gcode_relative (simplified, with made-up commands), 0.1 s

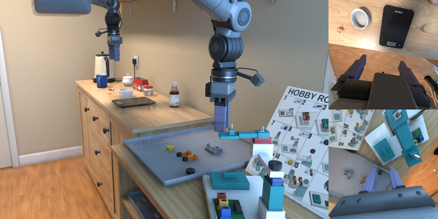R 334 -539 187, 0 -1 -100, -74 -67 1, 35. L 319 473 283, 0 0 -100, 0 -100 0, 94. Base. Camera -132 -1178 441, 40 88 -26, 91 -42 0

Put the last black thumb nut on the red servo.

T1 G91 G1 X-5.6 Y14.3 Z-19.3 A0.2 B-0.1 C-3.0 S34.9
